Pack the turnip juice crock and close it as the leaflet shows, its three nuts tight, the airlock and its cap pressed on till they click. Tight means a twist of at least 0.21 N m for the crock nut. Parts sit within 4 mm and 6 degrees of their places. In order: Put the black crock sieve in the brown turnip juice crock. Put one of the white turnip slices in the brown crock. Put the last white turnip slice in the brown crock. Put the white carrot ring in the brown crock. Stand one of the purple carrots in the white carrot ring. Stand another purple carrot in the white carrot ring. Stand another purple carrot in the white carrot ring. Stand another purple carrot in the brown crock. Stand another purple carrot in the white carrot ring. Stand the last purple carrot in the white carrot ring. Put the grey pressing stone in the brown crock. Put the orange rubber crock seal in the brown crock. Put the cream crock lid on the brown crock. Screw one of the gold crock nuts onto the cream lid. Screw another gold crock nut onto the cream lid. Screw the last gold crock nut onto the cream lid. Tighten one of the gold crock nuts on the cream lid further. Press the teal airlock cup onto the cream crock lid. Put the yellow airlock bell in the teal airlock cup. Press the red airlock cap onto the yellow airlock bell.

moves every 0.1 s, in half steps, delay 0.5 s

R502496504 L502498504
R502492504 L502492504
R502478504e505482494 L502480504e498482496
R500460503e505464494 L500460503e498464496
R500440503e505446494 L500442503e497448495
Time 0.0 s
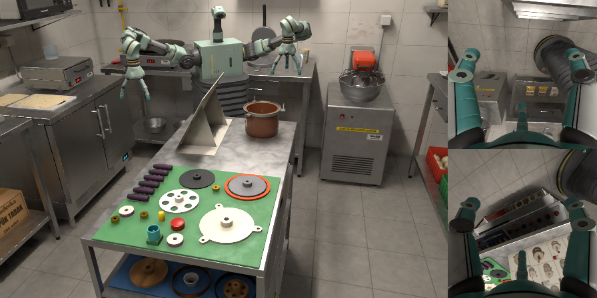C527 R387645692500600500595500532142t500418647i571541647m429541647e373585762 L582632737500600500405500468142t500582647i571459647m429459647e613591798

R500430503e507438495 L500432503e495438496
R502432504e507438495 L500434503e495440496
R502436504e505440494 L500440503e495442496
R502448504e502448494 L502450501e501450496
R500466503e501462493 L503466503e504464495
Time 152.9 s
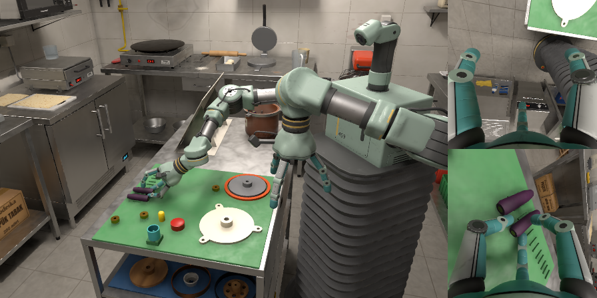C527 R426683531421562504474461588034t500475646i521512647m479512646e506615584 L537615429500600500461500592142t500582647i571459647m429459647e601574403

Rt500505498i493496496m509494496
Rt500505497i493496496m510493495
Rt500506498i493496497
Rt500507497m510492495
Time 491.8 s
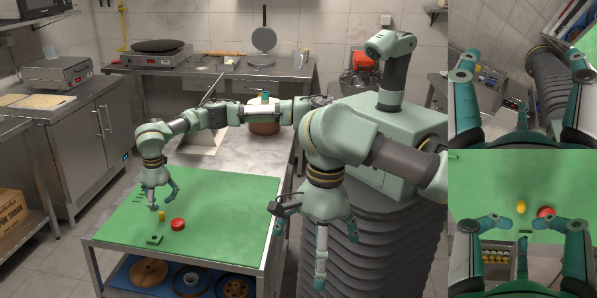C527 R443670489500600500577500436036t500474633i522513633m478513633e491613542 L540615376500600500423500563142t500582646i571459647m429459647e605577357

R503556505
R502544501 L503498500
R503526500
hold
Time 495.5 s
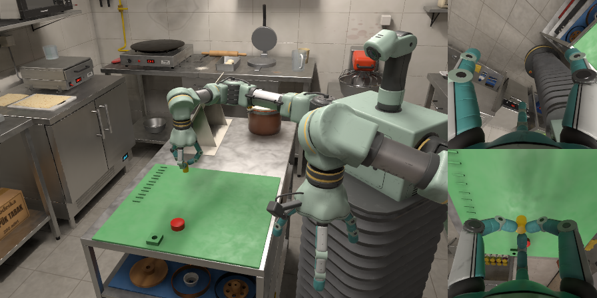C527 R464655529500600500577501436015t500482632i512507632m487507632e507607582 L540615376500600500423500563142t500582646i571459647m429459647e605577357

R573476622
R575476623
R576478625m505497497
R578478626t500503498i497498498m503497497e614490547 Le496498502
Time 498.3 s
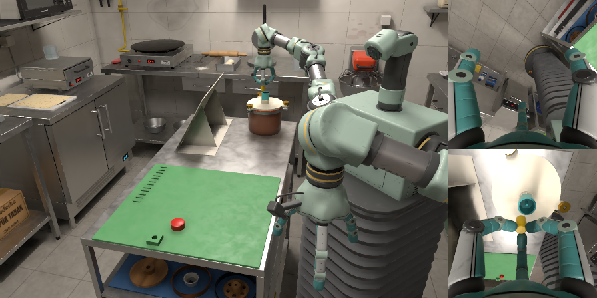C527 R545630672500600500576500436015t500482632i512507632m487507632e588586618 L540615376500600499423500563142t500582646i571459647m429459647e604577357

R507512498i498498498
R508528496499500502500
R508540496
R507540498
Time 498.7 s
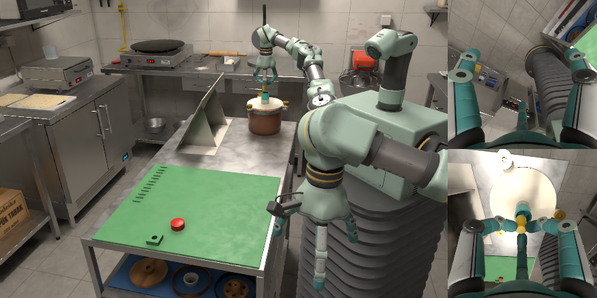C527 R547632675500600500577500436015t500482632i512507632m487507632e586587618 L540615376500600499423500563142t500582646i571459647m429459647e604577357

R506534499
R506526499
hold
R504506498
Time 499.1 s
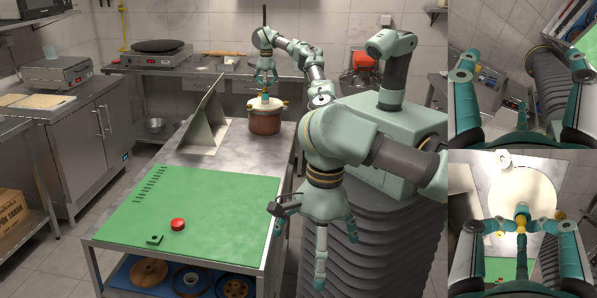C527 R548635675500600500577500436015t500482632i512507632m487507632e587588618 L540615376500600500423500563142t500582646i571459647m429459647e604577357

hold
hold
Rt500504498i497497498m504497497
Rm505497496
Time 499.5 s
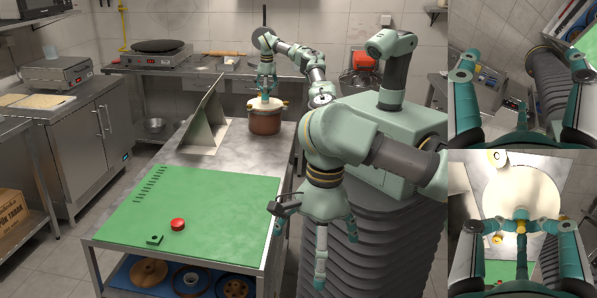C527 R548641675500600500577500436015t500482632i512507632m487507632e589592619 L540615376500600499423500563142t500582646i571459647m429459647e604577357

R500498500t500505497i496496497
R500496500
R500494500
R501494498i497497498m504497498
hold
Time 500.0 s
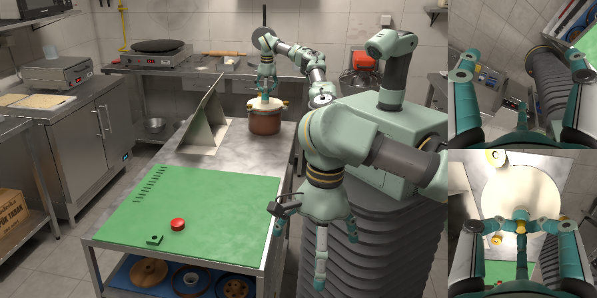C527 R549641675500600500577500436015t500482632i512507632m487507632e590593619 L540615376500600500423500563142t500582646i571459647m429459647e604577357

R503498497t500504497m504497497
hold
hold
Rt500503498i497499498m503498498
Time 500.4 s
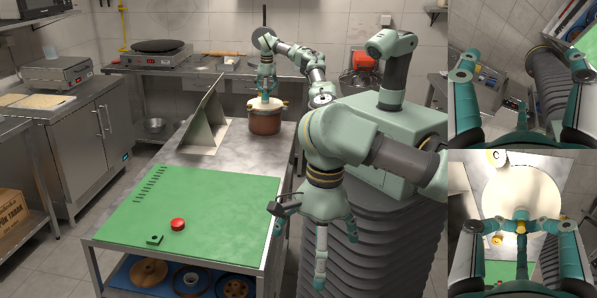C527 R548641675500600500577500436015t500482632i513507632m487507632e589593619 L540615376500600499423500563142t500582646i571459647m429459647e604577357

hold
hold
Rt500502499i499499499m502499499
Rt500500501i500499500m501500500
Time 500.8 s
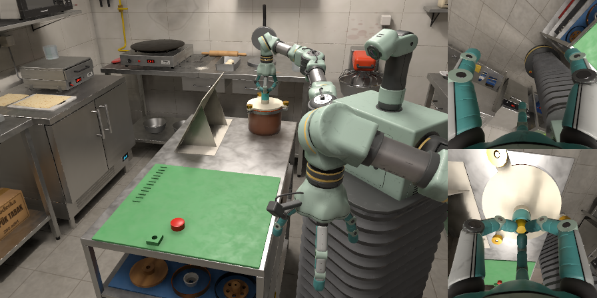C527 R548641675500600500577500436015t500482632i513506632m487507632e590593619 L540615376500600499423500563142t500582646i571459647m429459647e604577357

Rt500498500i501501500m499501500
Rt500497500i503502500m497501500
Rt500495500i504503500m496502500
Rt500493500i509505500m492505500
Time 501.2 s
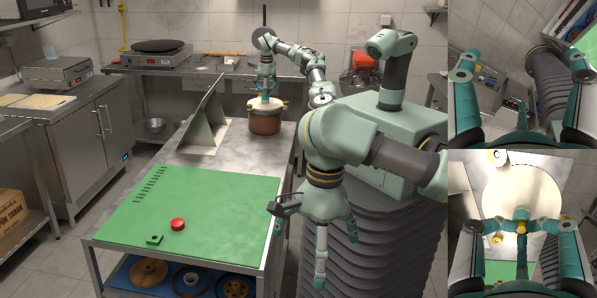C527 R548641675500600500577500436015t500482631i513507632m487507632e590593619 L540615376500600499423500563142t500582646i571459647m429459647e604577357

Rt500495500
Ri505504501m495504501
Rt500499501m497502501
hold
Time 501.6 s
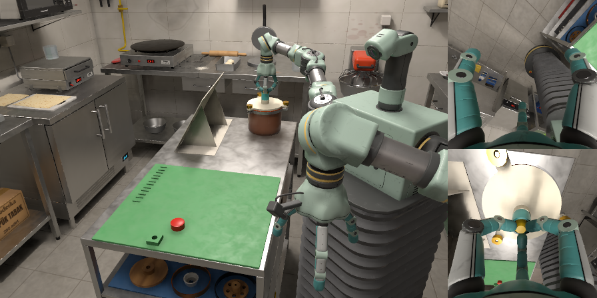C527 R548641675500600500577500436018t500481632i514507632m486507632e590593619 L540615376500600500423500563142t500582646i571459647m429459647e604577357

R503492500
R503482500
R503466500
R504454498
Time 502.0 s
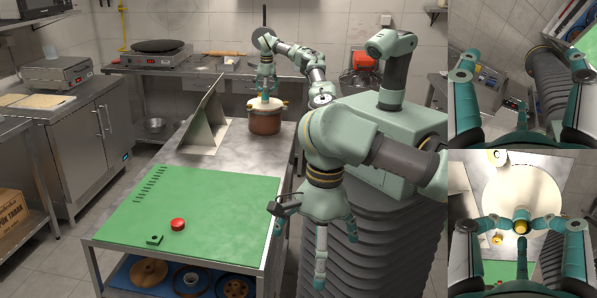C527 R548641675500600500577500436034t500474632i522512632m479512632e590593619 L540615376500600499423500563142t500582646i571459647m429459647e604577357

R504448498
R504454498
R501466498
hold
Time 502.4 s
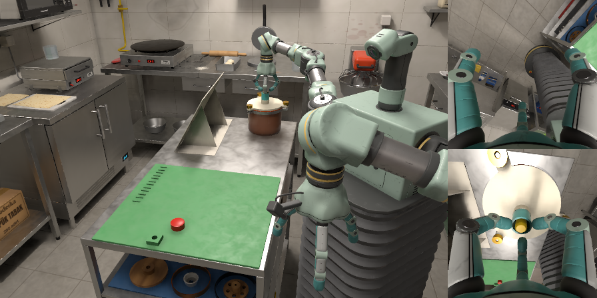C527 R548640675500600500577500436036t500474633i522513633m478513633e589592619 L540615376500600499423500563142t500582646i571459647m429459647e604577357

hold
hold
hold
hold
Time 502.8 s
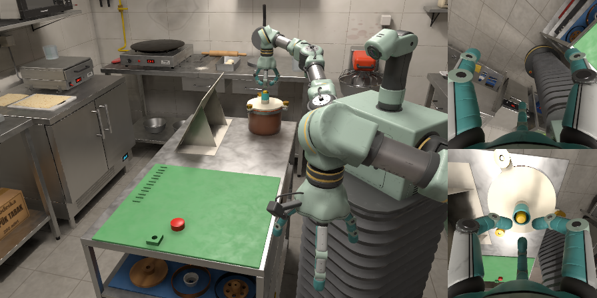C527 R548632675500600500577500436036t500474633i522513633m478513633e588587618 L540615376500600499423500563142t500582646i571459647m429459647e604577357

R504496498
R506496499
R506496499
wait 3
Rt500498502i502501502m498501502
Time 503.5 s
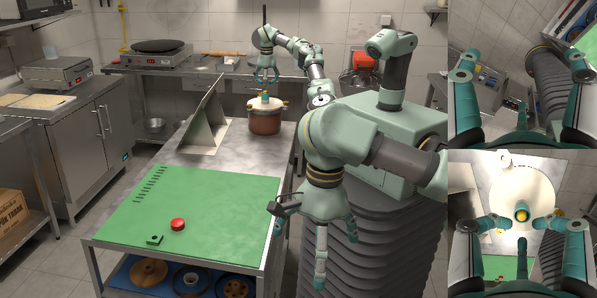C527 R548631675500600500577500436036t500474633i522513633m478513633e587586618 L540615376500600499423500563142t500582646i571459647m429459647e604577357

Rt500487510i512507510m488507510
Rt500469515i530517515m470517515
Rt500458512i539523512m461523512
Rt500464504i535520504m465520504
Rt500476498i521512498m479512498
Rt500487497
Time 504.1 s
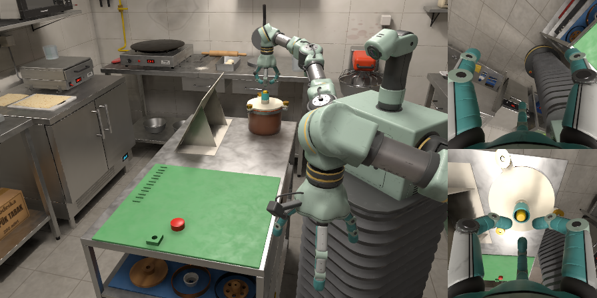C527 R548631675500600500577500436039t500472634i524514634m476514634e587585618 L540615376500600499423500563142t500582646i571459647m429459647e604577357

hold
hold
hold
hold
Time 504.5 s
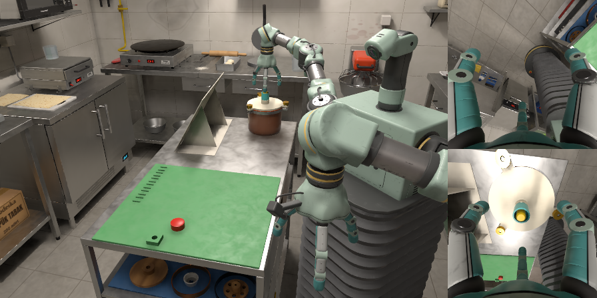C527 R548631675500600500577500436133t500427649i565538649m435538648e587585618 L540615376500600499423500563142t500582646i571459647m429459647e604577357

R493498476t500512500i493496500m508496500
R478500451t500513500i490494500m511494500e534512500
R462504417t500511500i490494500m510494500
R451508393t500507500i491495500m510494500
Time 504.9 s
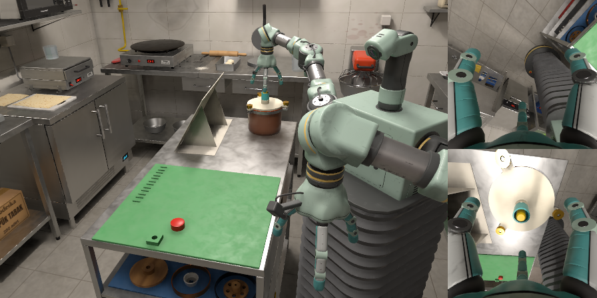C527 R548631675500600500577500436142t500418646i570541647m430541646e587585618 L540615376500600499423500563142t500582646i571459647m429459647e604577357

R445508377t500506500i491495500m510494500
R440508371t500505500i491495500m510494500
R439508370t500505500i491495500m510494500e505528507
R438508371t500507500i491494500m510494500e490532510
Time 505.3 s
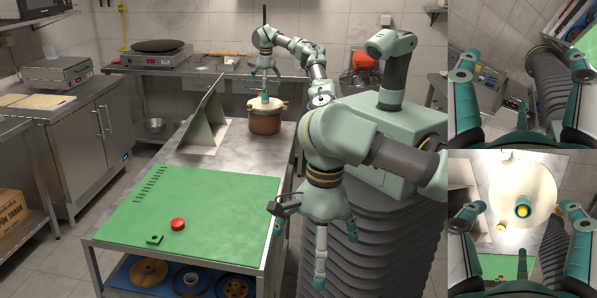C527 R546631671500600500577500436126t500429647i562536647m439536647e589586617 L540615376500600499423500563142t500582646i571459647m429459647e604577357

R439508372t500508500i490494500m510494500
R439508372t500509500i490494500m504498500
R439508370t500508500i496498500m504498500
R439510367t500508500i496498500m503498500e439530512
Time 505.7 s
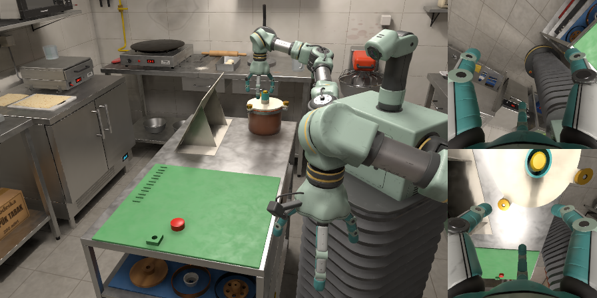C527 R537633651500600501577501436104t500437647i551530647m450529647e597589617 L540615376500600500423500563142t500582646i571459647m429459647e604577357

R439510367t500509500e429534511
R441512366t500502500i494497499m505497499e417538510
R443510371t500502500i499499500m501499500
R443510371t500503499i497498499m503498499
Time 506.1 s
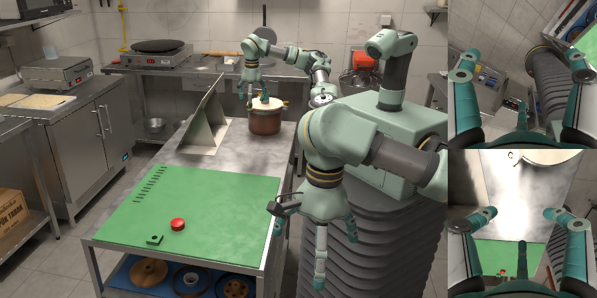C527 R527635630500600501577501436082t500447647i540523647m460523647e595594619 L540615376500600499423500563142t500582646i571459647m429459647e604577357

R443510371t500503500i501501500m499501500
R439510370
R437510368
R436508370e360526468
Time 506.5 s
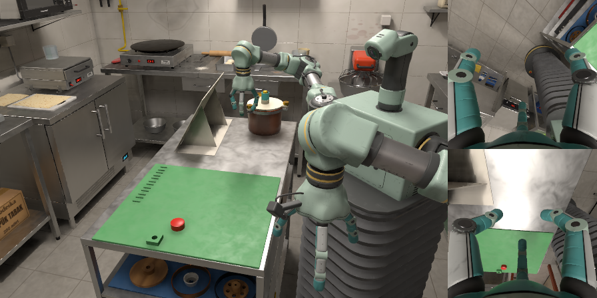C527 R516637608500600500577501436070t500454647i536521647m464521646e584599620 L540615376500600499423500563142t500582646i571459647m429459647e604577357

R437508368i501500500e359522457
R437508368
R440510368
R441508366
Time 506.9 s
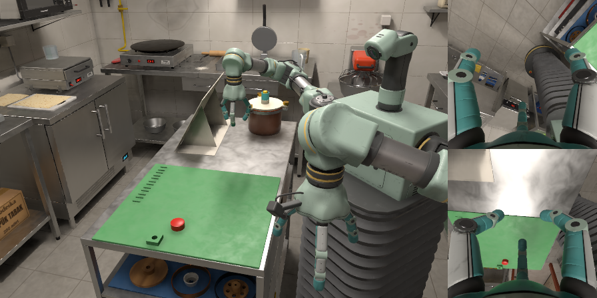C527 R507639587500600500577500436069t500457647i536521646m464521646e568603620 L540615376500600499423500563142t500582646i571459647m429459647e604577357

R441508366
R440508368
R439510370
R442510369
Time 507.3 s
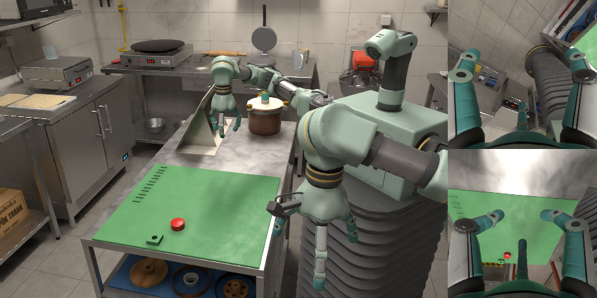C527 R496641565500600500576500436070t500457647i537521646m463521646e545606613 L540615376500600499423500563142t500582646i571459647m429459647e604577357

R442514369
R442516369
R439522370e419500384 Le497502500
R438526371
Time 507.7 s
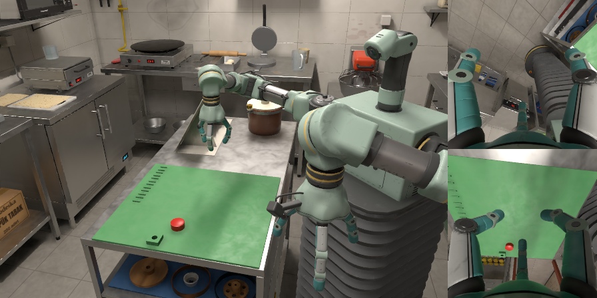C527 R486643543500600500577500436070t500457647i537521646m463521646e524608601 L540615376500600499423500563142t500582646i571459647m429459647e605577357

R438530374
R439538375
R443548381
R448560387
